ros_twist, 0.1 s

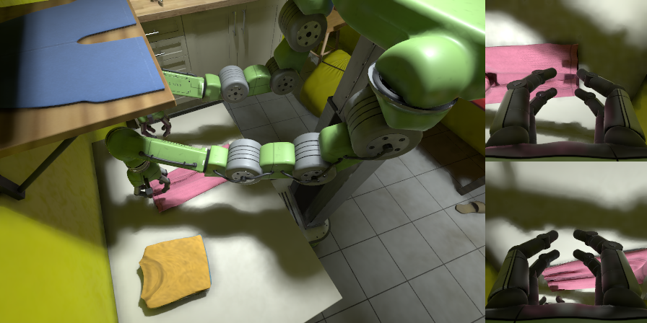R 587 -217 106, 0 0 -100, -100 -10 0, 22, tips 18 -19 146, 18 19 147, -18 19 146, -18 -19 147. L 616 17 85, -1 0 -100, 98 19 -1, 30, tips 18 23 147, 18 -22 147, -18 -23 147, -18 23 147. Base. Camera 426 424 792, -15 -53 -84, -97 25 2

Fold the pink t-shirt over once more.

right_twist: {linear: {x: 0.000, y: 0.000, z: 0.000}, angular: {x: 0.00, y: 0.00, z: 0.00}}
right_gripper: {position: 0.023}
right_thumb: {thumb_x: 0.000, thumb_y: 0.000, thumb_z: 0.000}
right_index: {index_x: 0.000, index_y: 0.000, index_z: 0.000}
right_middle: {middle_x: 0.000, middle_y: 0.000, middle_z: 0.000}
right_ring: {ring_x: 0.000, ring_y: 0.000, ring_z: 0.000}
left_twist: {linear: {x: 0.018, y: -0.029, z: -0.091}, angular: {x: 0.02, y: -0.02, z: 0.20}}
left_gripper: {position: 0.030}
left_thumb: {thumb_x: 0.000, thumb_y: 0.000, thumb_z: 0.000}
left_index: {index_x: 0.000, index_y: 0.000, index_z: 0.000}
left_middle: {middle_x: 0.000, middle_y: 0.000, middle_z: 0.000}
left_ring: {ring_x: 0.000, ring_y: 0.000, ring_z: 0.000}
cmd_vel: {linear: {x: 0.000, y: 0.000}, angular: {z: 0.00}}
